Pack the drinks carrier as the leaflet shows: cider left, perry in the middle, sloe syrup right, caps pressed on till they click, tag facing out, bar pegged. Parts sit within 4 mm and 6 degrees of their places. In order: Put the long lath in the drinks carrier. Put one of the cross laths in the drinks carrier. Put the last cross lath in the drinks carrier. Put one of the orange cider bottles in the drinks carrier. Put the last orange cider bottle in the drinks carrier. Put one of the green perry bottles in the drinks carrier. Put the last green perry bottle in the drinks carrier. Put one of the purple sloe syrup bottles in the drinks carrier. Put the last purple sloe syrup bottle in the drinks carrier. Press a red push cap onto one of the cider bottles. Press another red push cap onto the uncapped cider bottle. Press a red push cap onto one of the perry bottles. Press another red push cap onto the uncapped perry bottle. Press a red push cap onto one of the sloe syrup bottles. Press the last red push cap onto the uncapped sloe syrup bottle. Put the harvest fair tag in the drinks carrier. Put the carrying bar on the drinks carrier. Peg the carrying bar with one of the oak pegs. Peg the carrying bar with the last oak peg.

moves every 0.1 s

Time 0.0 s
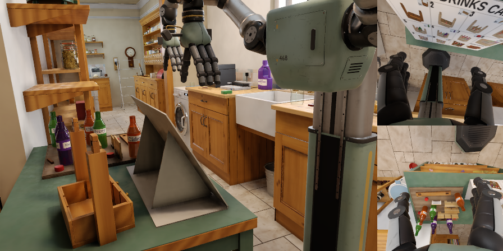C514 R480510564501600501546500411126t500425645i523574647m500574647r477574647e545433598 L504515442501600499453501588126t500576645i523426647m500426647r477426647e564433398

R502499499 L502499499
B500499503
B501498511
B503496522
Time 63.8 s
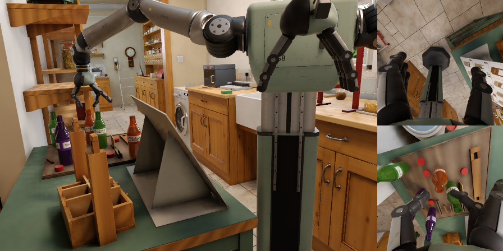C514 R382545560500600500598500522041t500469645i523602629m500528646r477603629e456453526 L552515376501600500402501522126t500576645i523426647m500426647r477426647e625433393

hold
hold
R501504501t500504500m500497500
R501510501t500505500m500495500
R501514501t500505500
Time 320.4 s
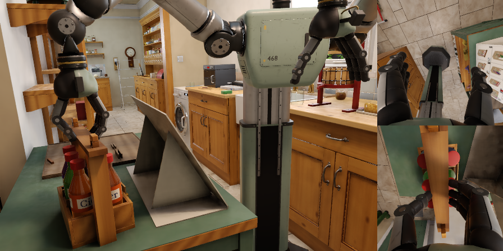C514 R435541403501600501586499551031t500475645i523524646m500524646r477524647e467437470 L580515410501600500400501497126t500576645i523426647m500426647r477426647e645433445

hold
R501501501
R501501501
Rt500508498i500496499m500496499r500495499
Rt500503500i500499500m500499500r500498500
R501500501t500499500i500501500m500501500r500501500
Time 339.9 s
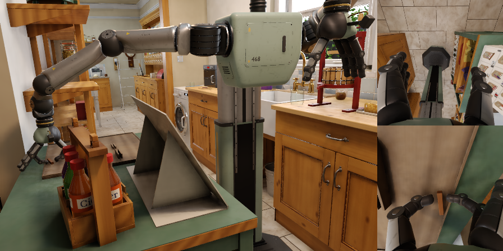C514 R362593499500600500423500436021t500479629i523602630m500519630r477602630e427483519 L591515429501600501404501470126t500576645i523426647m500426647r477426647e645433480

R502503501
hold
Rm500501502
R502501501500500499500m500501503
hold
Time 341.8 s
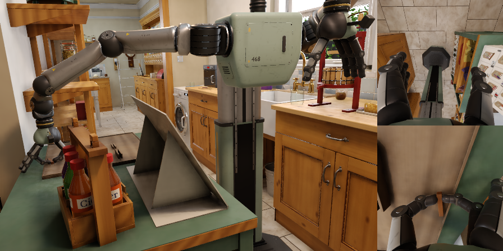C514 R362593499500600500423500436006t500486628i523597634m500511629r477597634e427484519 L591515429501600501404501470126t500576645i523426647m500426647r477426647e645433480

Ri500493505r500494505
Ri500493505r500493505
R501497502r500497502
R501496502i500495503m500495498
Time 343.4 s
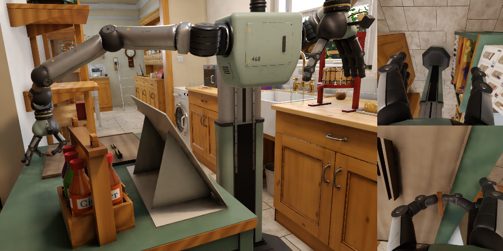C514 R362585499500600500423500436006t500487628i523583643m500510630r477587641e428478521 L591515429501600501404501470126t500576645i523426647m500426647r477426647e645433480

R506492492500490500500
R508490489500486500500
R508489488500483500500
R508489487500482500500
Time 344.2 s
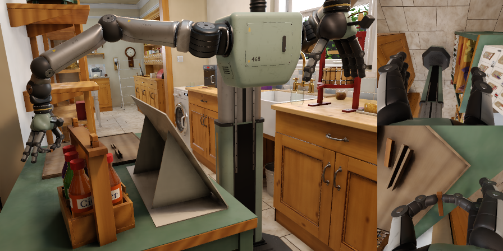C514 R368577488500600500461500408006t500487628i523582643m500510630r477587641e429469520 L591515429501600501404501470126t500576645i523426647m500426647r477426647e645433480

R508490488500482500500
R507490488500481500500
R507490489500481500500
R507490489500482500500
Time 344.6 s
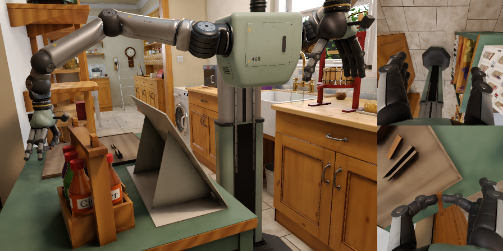C514 R371573483500600500489500401006t500487628i523582643m500510630r477587641e429464518 L591515429501600501404501470126t500576645i523426647m500426647r477426647e645433480

R507490490500482501500
R507491490500482501500
R506491490500482500500
R506491489499482500500
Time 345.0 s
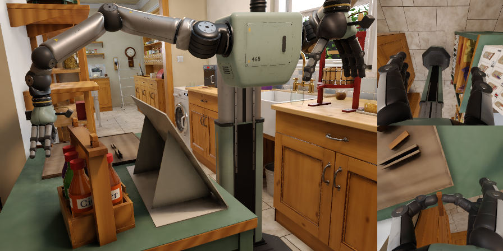C514 R374570478499600501516501401006t500487628i523582643m500510630r477587641e430460516 L591515429501600501404501470126t500576645i523426647m500426647r477426647e645433480

R506491490499482500500
R507491491500481500500
R507491490500481500500
R506491490500482500500
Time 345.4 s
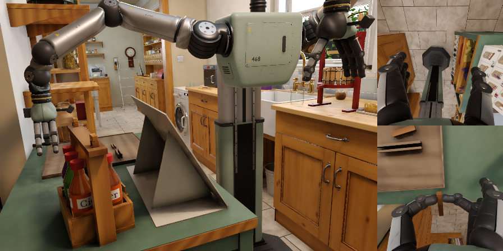C514 R376566473499600500544500410006t500487628i523582643m500510630r477587641e432456514 L591515429501600501404501470126t500576645i523426647m500426647r477426647e645433480

R506491491500482500500
R506491491500482501500
R506491490499482501500
R506491491499482500500
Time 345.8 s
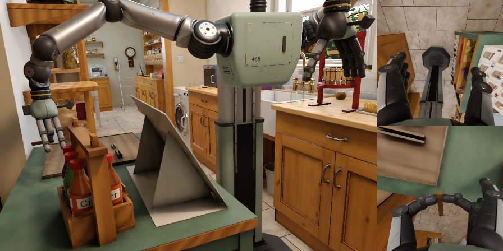C514 R379563468499600500567501425006t500487628i523582643m500510630r477587641e433453511 L591515429501600501404501470126t500576645i523426647m500426647r477426647e645433480

R506491491500482500500
R506491490500481500500
R507492491500481500500
R506492491500482500500
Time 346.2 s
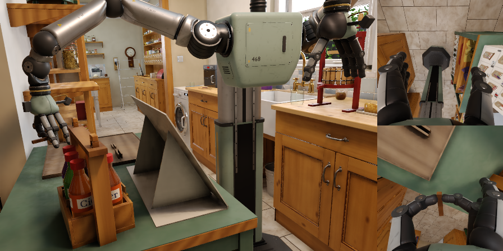C514 R381559464499600500585500447006t500487628i523582643m500510630r477587641e435449508 L591515429501600501404501470126t500576645i523426647m500426647r477426647e645433480

R506491491499482501500
R506491491499482501500
R506491491500482500500
R505491492500482500500t500502500m500495497
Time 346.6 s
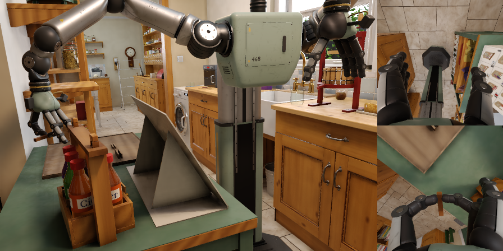C514 R384556459499600499596501472006t500487628i523582643m500510630r477587641e436446506 L591515429501600501404501470126t500576645i523426647m500426647r477426647e645433480

R506492491499482500500
R506492491500481500500
R506491491500481500500
R506491491499482500500
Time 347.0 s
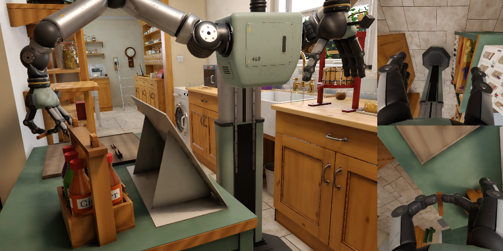C514 R386553455499600499600501501006t500486629i523582643m500510630r477587641e438443502 L591515429501600501404501470126t500576645i523426647m500426647r477426647e645433480

R506491491499482500500
R506491491500482501500
R506492491500482501500
R506492491499482500500
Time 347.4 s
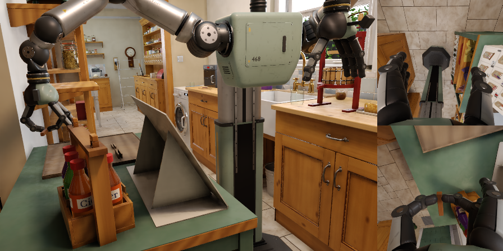C514 R389550450499600498596501528006t500486629i523582643m500510630r477587641e441439499 L591515429501600501404501470126t500576645i523426647m500426647r477426647e645433480

R506491491499482500500
R506490491500481500500
R506491491500481500500
R506492491499482500500
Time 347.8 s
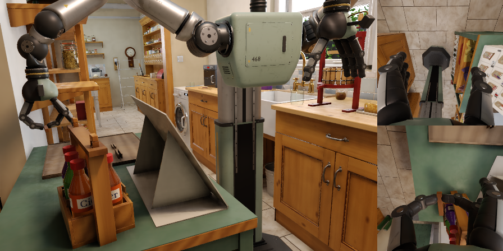C514 R391546446500600498584501554006t500486629i523582643m500510630r477587641e443436496 L591515429501600501404501470126t500576645i523426647m500426647r477426647e645433480

R506491491499482500500
R506490491500482500500
R506491490500481500500
R507491490500481500500
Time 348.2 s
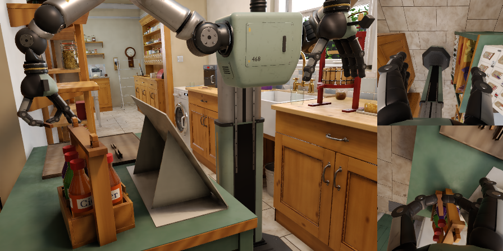C514 R393543441501600498566501575006t500486629i523582643m500510630r477587641e446434492 L591515429501600501404501470126t500576645i523426647m500426647r477426647e645433480

R507491490499482500500
R506490490499482500500
R506490491499482500500
R506491490500482500500
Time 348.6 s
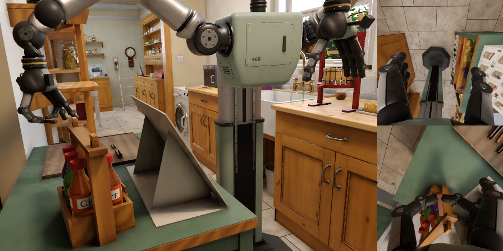C514 R396539436502600498543501590006t500486629i523582643m500510630r477587641e450431488 L591515429501600501404501470126t500576645i523426647m500426647r477426647e645433480

R507491489500482500500
R507490490499482500500
R507490489499481500500
R507490490500482500500t500503498m500496498
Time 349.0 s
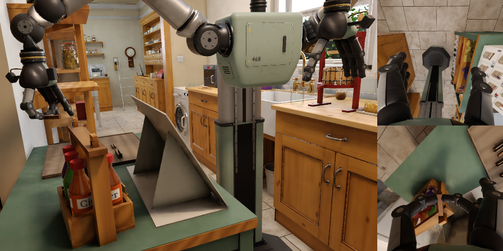C514 R399536431503600498516501599006t500486629i523582643m500510630r477587641e453429484 L591515429501600501404501470126t500576645i523426647m500426647r477426647e645433480

R507489489500482501500
R507489488499482500500
R507489488499481500500
R507490489500482500500
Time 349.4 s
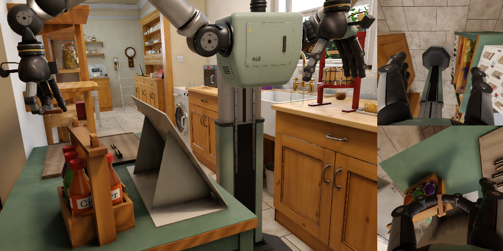C514 R402531425503600499488502599006t500486629i523582643m500510630r477587641e457427480 L591515429501600501404501470126t500576645i523426647m500426647r477426647e645433480

R508492488500482500500
R508496487499484500500
R507501489499485500500
R505508493500485500500
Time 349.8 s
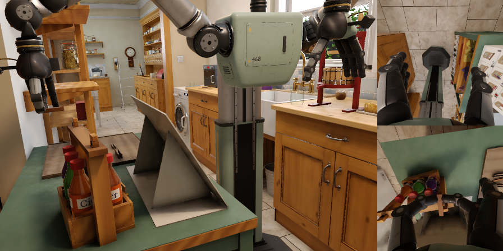C514 R405530419503600499463502593006t500486629i523582643m500510630r477587641e460427475 L591515429501600501404501470126t500576645i523426647m500426647r477426647e645433480

R503514496500486500500
R502517499499490500500
R501517501499495500500
R501511502
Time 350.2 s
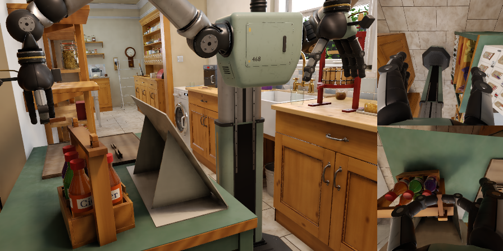C514 R406537418503600500449502586006t500486629i523582643m500510630r477587641e459431472 L591515429501600501404501470126t500576645i523426647m500426647r477426647e645433480

hold
hold
hold
hold
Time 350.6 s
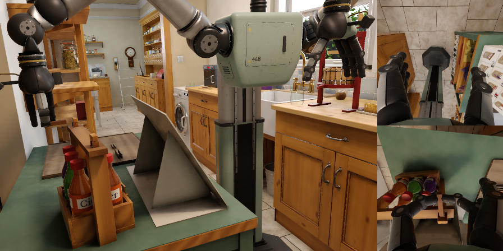C514 R406538418503600500449502586006t500486629i523582643m500510630r477587641e459431472 L591515429501600501404501470126t500576645i523426647m500426647r477426647e645433480

hold
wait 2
R500499501500499500500
hold
R501498502500500500500
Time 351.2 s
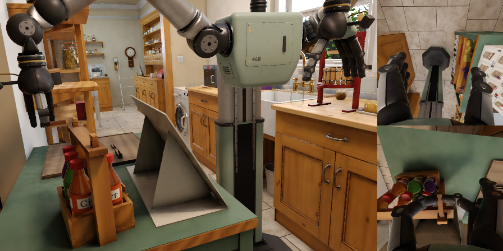C514 R406538418503600500449502586006t500486629i523582643m500510630r477587641e459431472 L591515429501600501404501470126t500576645i523426647m500426647r477426647e645433480

hold
hold
hold
R501499501
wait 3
R503501503
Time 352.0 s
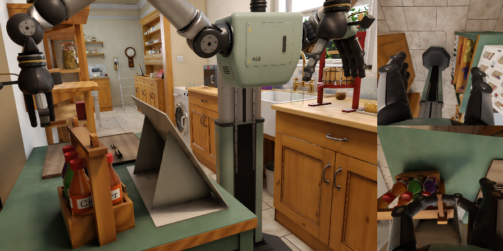C514 R406539418503600500449502586006t500486629i523582643m500510630r477587641e459431472 L591515429501600501404501470126t500576645i523426647m500426647r477426647e645433480

R505504504
R506505504500499500500
R506505504
R504502503
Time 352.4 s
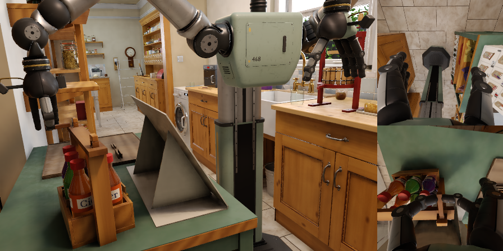C514 R408541419503600500448502585006t500486629i523582643m500510630r477587641e459431472 L591515429501600501404501470126t500576645i523426647m500426647r477426647e645433480

hold
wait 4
R502498502
R503498503
R504498504
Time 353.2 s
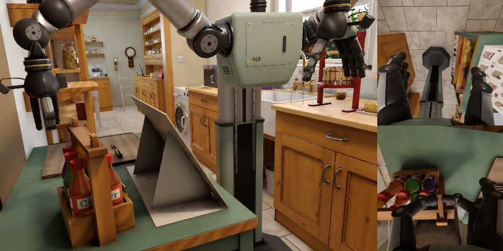C514 R408541420503600500448502585006t500486629i523582643m500510630r477587641e459430472 L591515429501600501404501470126t500576645i523426647m500426647r477426647e645433480

R505499504
R506499504
R506499504
hold
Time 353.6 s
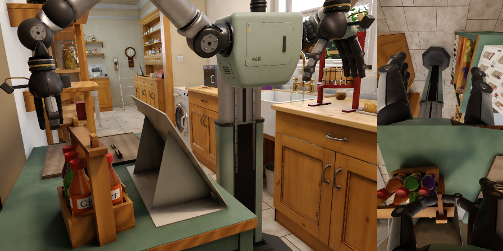C514 R410541421503600500448502585006t500486629i523582643m500510630r477587641e460429473 L591515429501600501404501470126t500576645i523426647m500426647r477426647e645433480

hold
hold
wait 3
R505499504
R508499505
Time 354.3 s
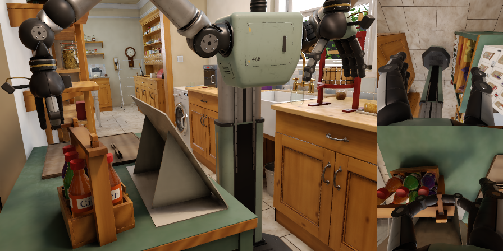C514 R411541421503600500448502585006t500486629i523582643m500510630r477587641e460429473 L591515429501600501404501470126t500576645i523426647m500426647r477426647e645433480

R509498506
R508498506
R508499506
R508500506
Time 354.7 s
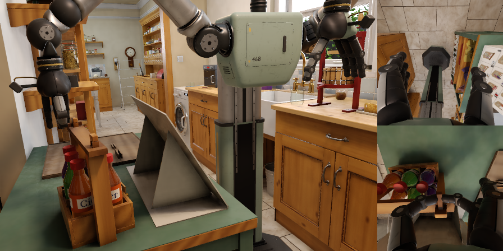C514 R414541423503600500448502585006t500486629i523582643m500510630r477587641e461426475 L591515429501600501404501470126t500576645i523426647m500426647r477426647e645433480

R508499505
R508498505
R506499504
hold
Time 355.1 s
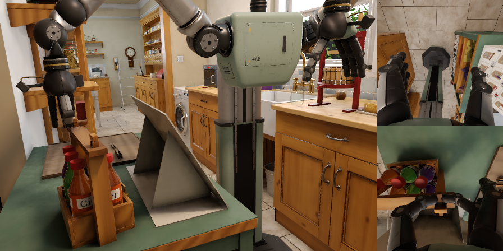C514 R417541425503600500448502585006t500486629i523582643m500510630r477587641e462425476 L591515429501600501404501470126t500576645i523426647m500426647r477426647e645433480

hold
hold
hold
hold
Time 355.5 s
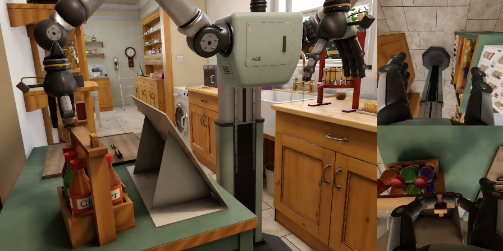C514 R417541425503600500448502585006t500486629i523582643m500510630r477587641e462425476 L591515429501600501404501470126t500576645i523426647m500426647r477426647e645433480

hold
R499498501
R498498500
hold
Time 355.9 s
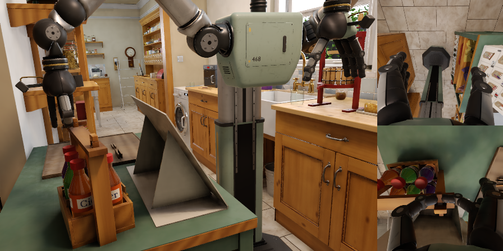C514 R416541425503600500448502585006t500486629i523582643m500510630r477587641e462425476 L591515429501600501404501470126t500576645i523426647m500426647r477426647e645433480

hold
hold
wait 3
Rt500502499m500498499r500502499
Rt500499500m500499500r500501500
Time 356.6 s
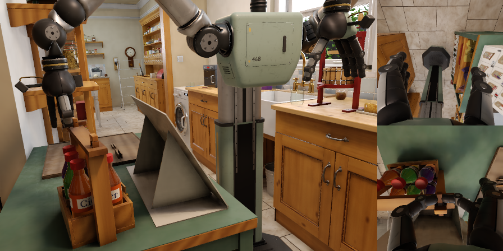C514 R416541424503600500448502585006t500486629i523582643m500510630r477587641e462425476 L591515429501600501404501470126t500576645i523426647m500426647r477426647e645433480

Rm500501500
Rt500499500
R501499502t500499500m500501500
Rt500498500i500501499m500502500r500502499
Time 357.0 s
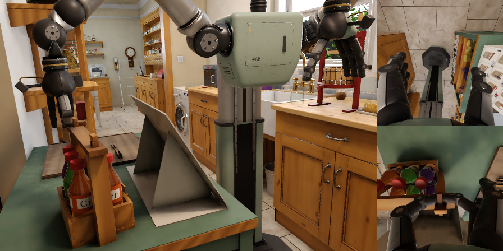C514 R416541425503600500448502585009t500485629i523583642m500512630r477586642e462425476 L591515429501600501404501470126t500576645i523426647m500426647r477426647e645433480

Rt500494500i500503499m500506500r500503498
Ri500510494r500507495
Rt500497500i500514491r500507495
Ri500514491r500508494
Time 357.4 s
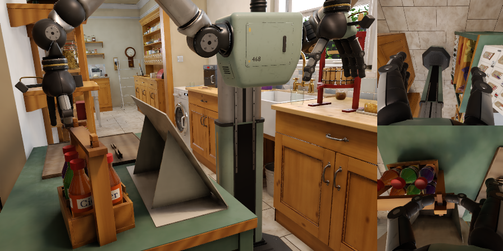C514 R416541425503600500448502585019t500480629i523593636m500517630r477592638e462425476 L591515429501600501404501470126t500576645i523426647m500426647r477426647e645433480

Ri500510493r500509493
Ri500506495r500508493
Rr500506495
Ri500502498r500504497
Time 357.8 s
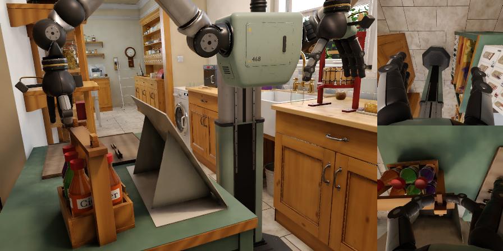C514 R416541425503600500448502585019t500480629i523602630m500517630r477602630e462425476 L591515429501600501404501470126t500576645i523426647m500426647r477426647e645433480

hold
hold
R501488502t500497500m500504500r500501499
R500477503t500493500m500507500
R495477509501500500500t500490501m500510500
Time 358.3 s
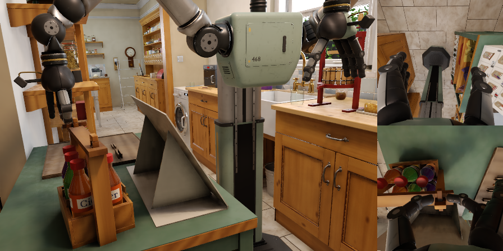C514 R416537425503600500448502585025t500478629i523602629m500521630r477601631e464423477 L591515429501600501404501470126t500576645i523426647m500426647r477426647e645433480

R490483516502500501500t500488501m500511500
R481491526502500502500t500488505m500512505
R474497535503500502500t500488508m500512509
R471502543503500502500t500489510m500511511
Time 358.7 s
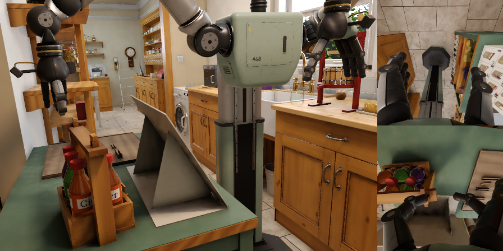C514 R408532435501600503448498585052t500465633i523602629m500535635r477601631e464421480 L591515429501600501404501470126t500576645i523426647m500426647r477426647e645433480

R473505546504499503500
R479510548504499503500
R485515548505500503500t500499502m500500501
R493522548505500504500
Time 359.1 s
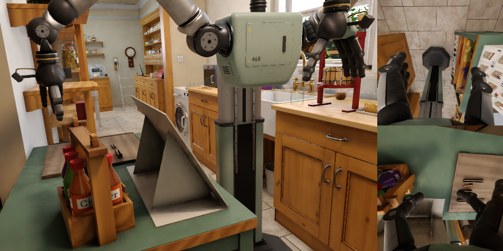C514 R397537455497600509448491585067t500457641i523602629m500542642r477601631e461422482 L591515429501600501404501470126t500576645i523426647m500426647r477426647e645433480

R499528546505499504500
R503530545505499504500
R504531544505500504500
R505531543504500503500
